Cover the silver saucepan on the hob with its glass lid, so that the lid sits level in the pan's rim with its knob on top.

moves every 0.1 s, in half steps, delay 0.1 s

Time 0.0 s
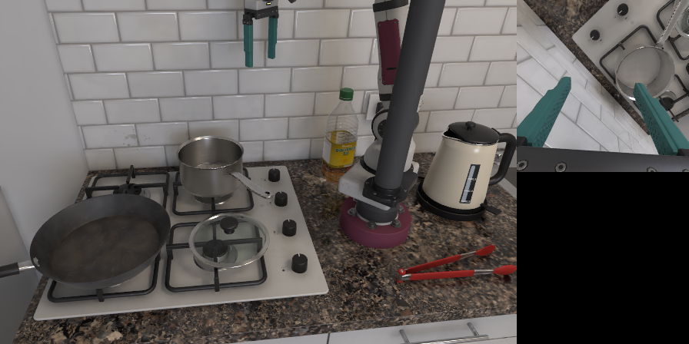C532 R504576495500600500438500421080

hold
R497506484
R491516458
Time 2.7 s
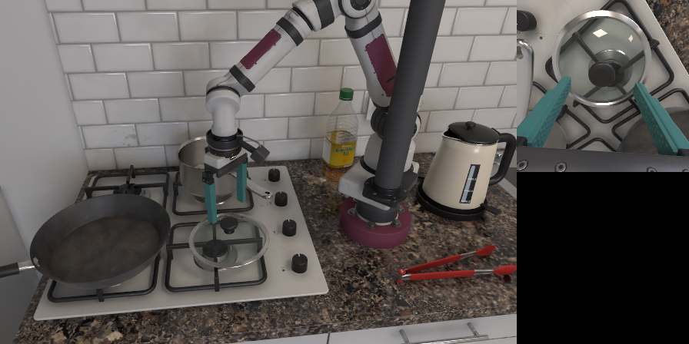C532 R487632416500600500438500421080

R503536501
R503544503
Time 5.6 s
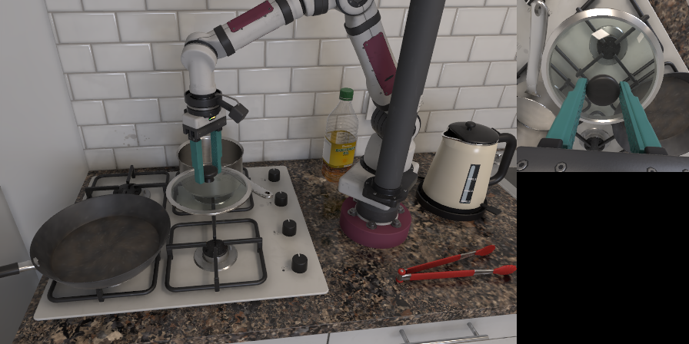C532 R477613424500600499438499421040

R488484608
R488490608
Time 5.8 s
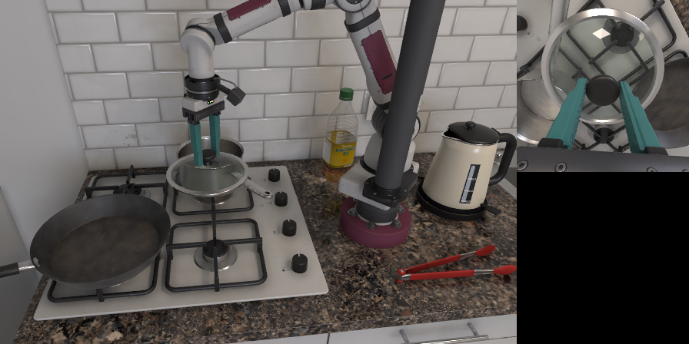C532 R475610436500600499438499421040

R488498608
R490504609
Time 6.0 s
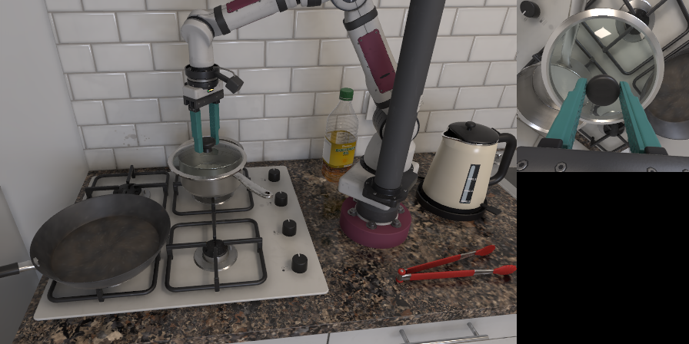C532 R474609447500600499438499421040

R490508604
R490510594
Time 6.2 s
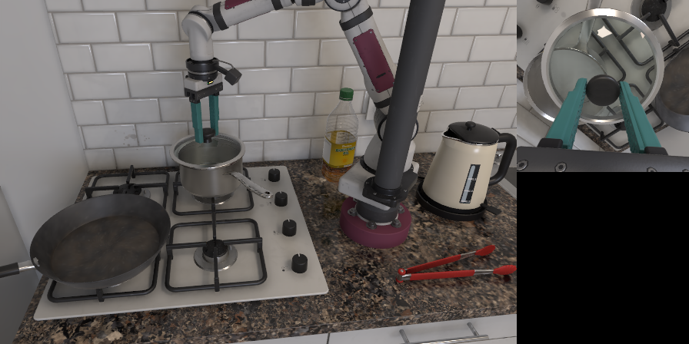C532 R473609458500600499438499421040

R492512577
R495510563
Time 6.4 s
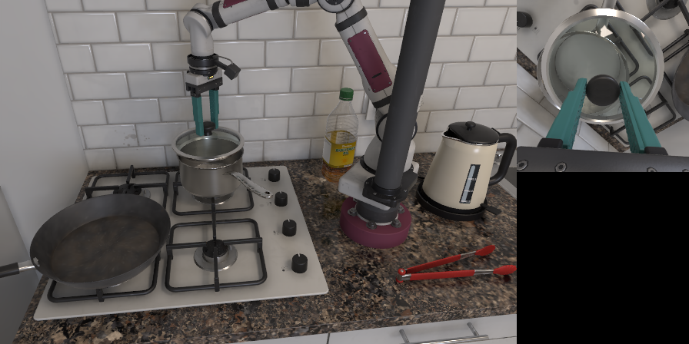C532 R472610469500600499438499421040

R497506543
hold
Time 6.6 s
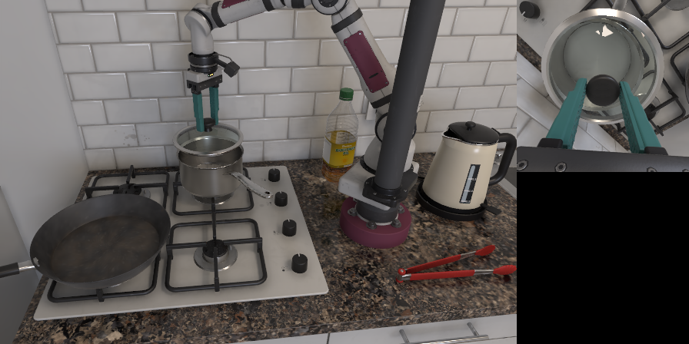C532 R471612476500600499438499421040

hold
hold
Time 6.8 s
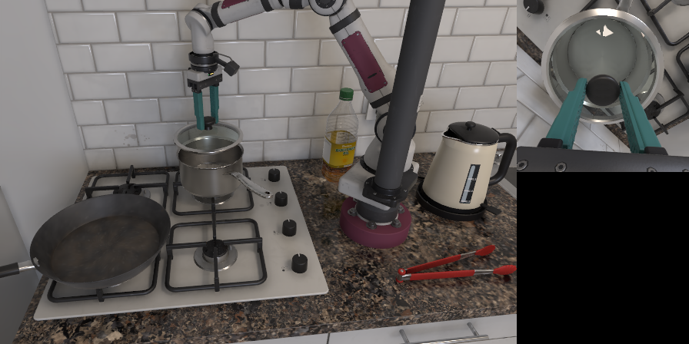C532 R471612478500600500438500421040

R502518499
R504536500
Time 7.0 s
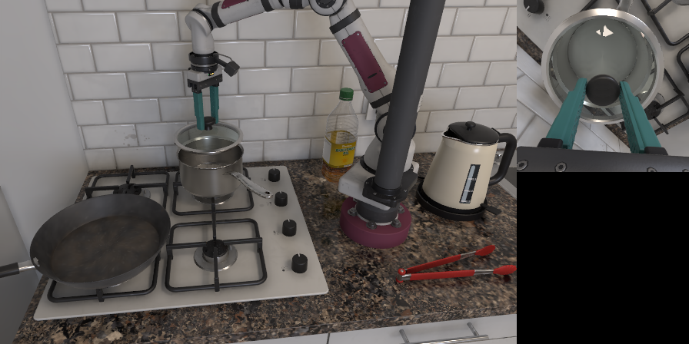C532 R471612478500600500438500421040

R504540500
R502534499
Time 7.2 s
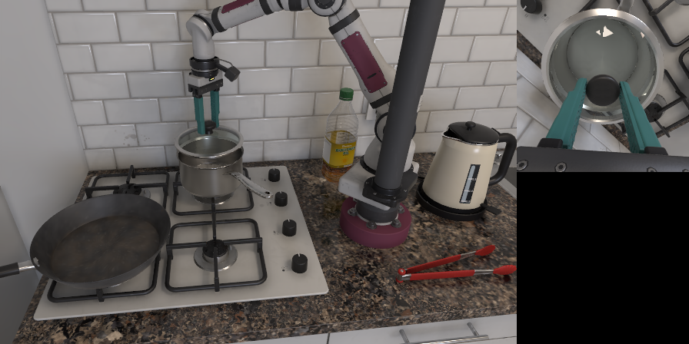C532 R472616478500600500438500421040

R502526499
R500518500
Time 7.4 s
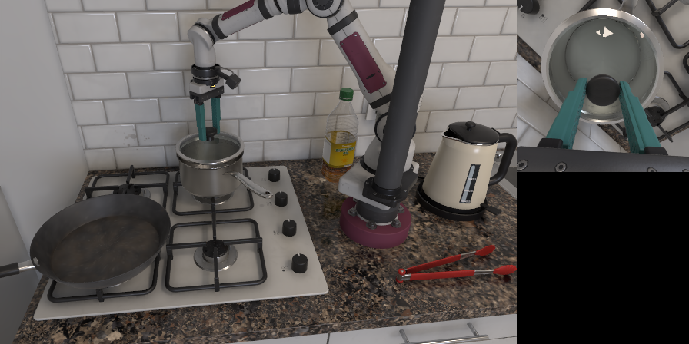C532 R472620478500600500438500421040

R500508500
hold
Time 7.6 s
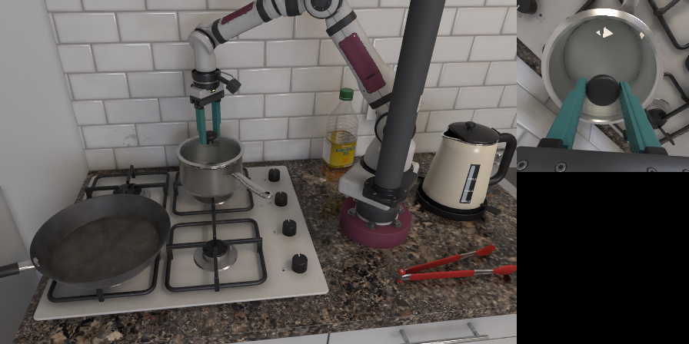C532 R472623478500600500438500421040

hold
R500504500500500500540
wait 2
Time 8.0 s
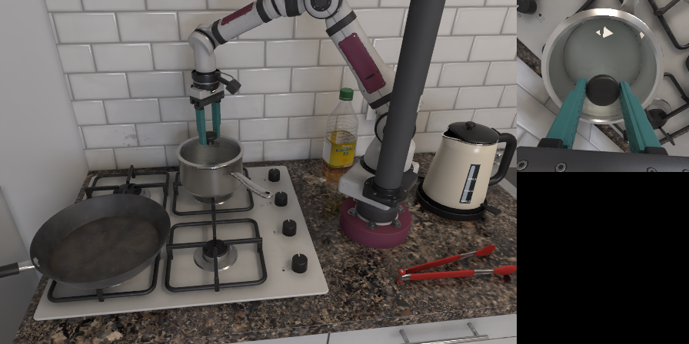C532 R472623478500600500438500421040

hold
hold
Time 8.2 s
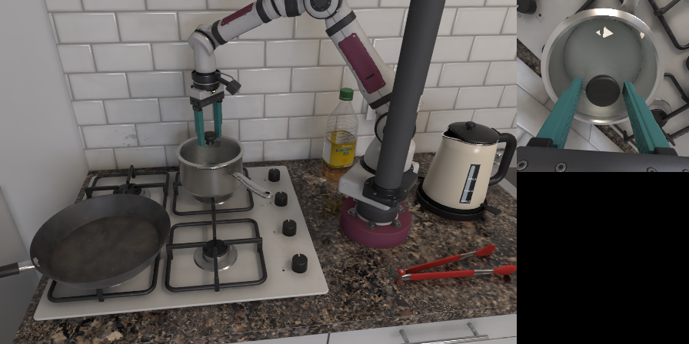C532 R472623478500600500438500421058

hold
hold
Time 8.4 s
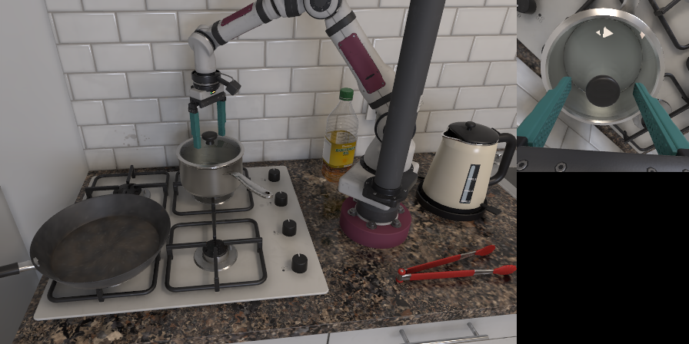C532 R472623478500600500438500421080

hold
R500484500
R500456500
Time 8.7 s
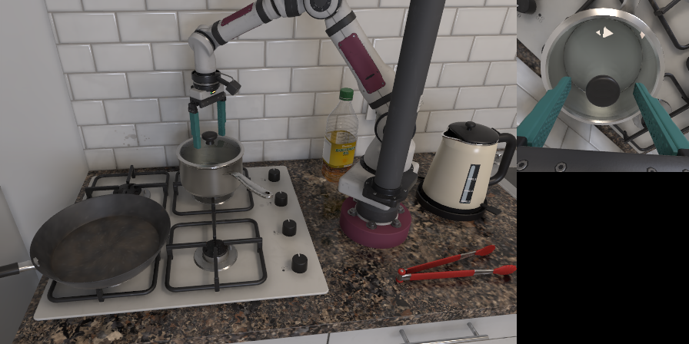C532 R472623478500600500438500421080

R500430500
R500414500
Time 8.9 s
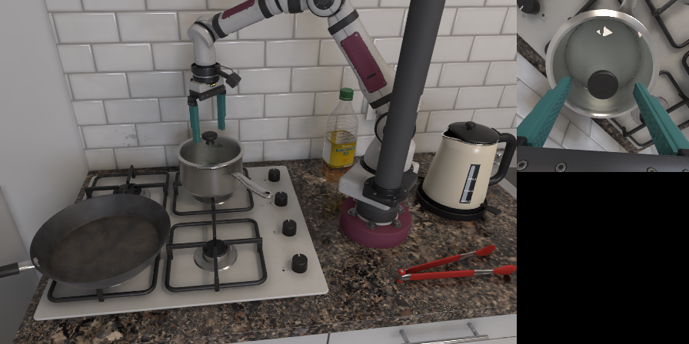C532 R472617478499600500438500421080

R500414500
R500426500
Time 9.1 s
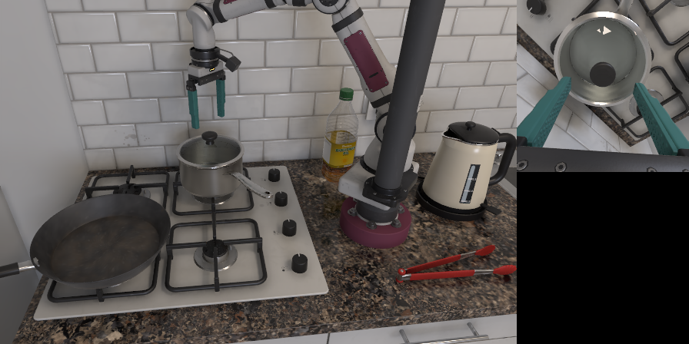C532 R472607478499600500438500421080

R500448500
R500478500
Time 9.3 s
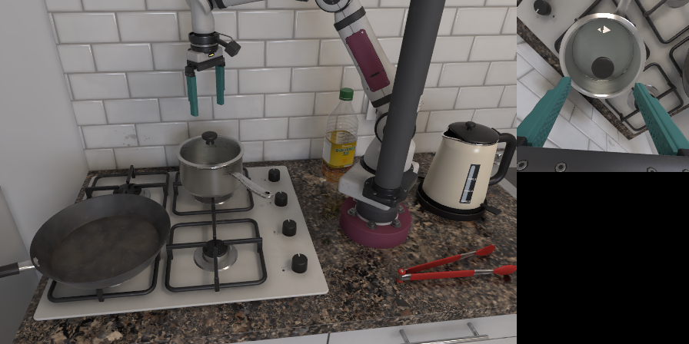C532 R472599478499600500438500421080

R500496500
hold
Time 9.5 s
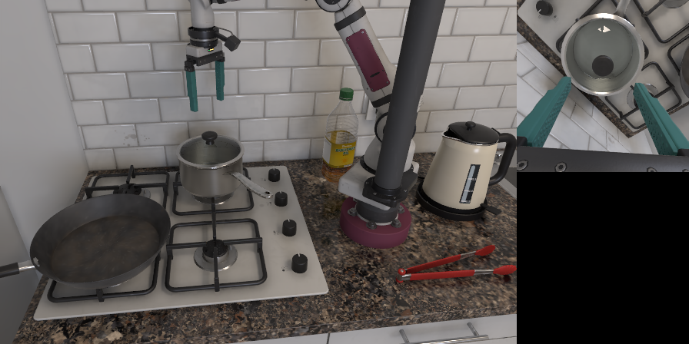C532 R472598478500600500438500421080

hold
hold
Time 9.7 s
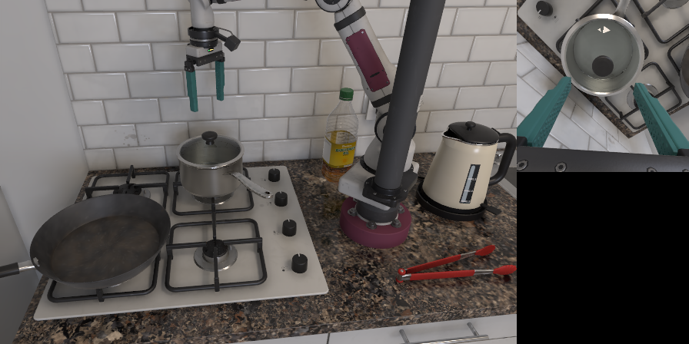C532 R472598478500600500438500421080

hold
hold
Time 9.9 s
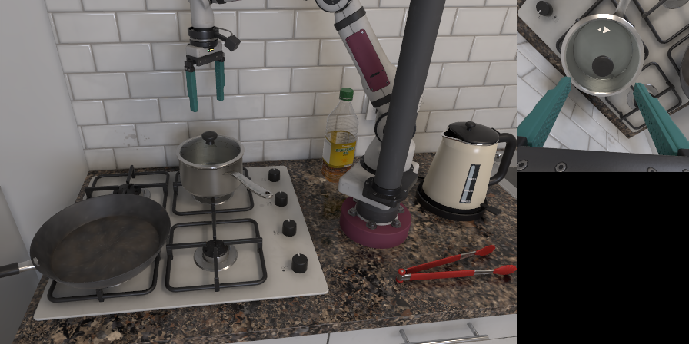C532 R472598478500600500438500421080

hold
hold
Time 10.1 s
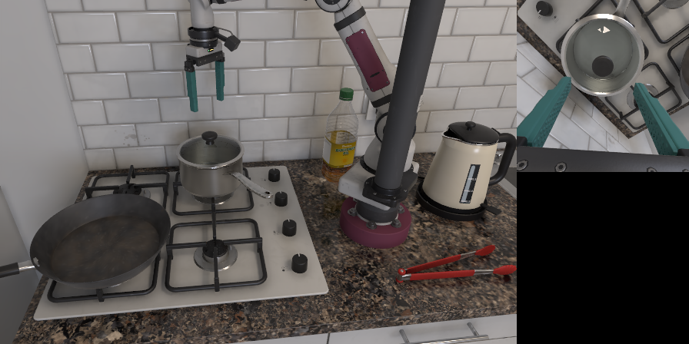C532 R472598478500600500438500421080

done
